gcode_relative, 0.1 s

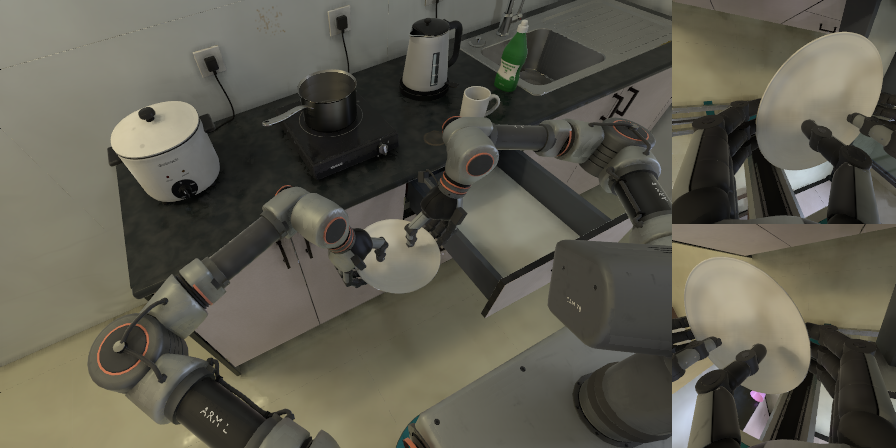R 455 -80 923, 0 37 -93, 0 -93 -37, 41, tips 0 -30 145, 23 29 147, 0 28 147, -23 28 147. L 455 60 922, 0 -38 -93, 0 -93 38, 41, tips 0 30 145, 23 -28 146, 0 -29 147, -23 -28 147. Base. Camera 95 248 1605, 58 -20 -79, -44 -89 -9

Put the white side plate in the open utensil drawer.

T1 G91 G1 X0.0 Y0.0 Z0.0 A0.0 B0.0 C0.0 S36.4
T1 M100 (middle) 0.0 -0.5 -0.9
T2 G91 G1 X0.0 Y0.0 Z0.0 A0.0 B0.0 C0.0 S37.0
M100 (base) 0.0 -4.2 0.0
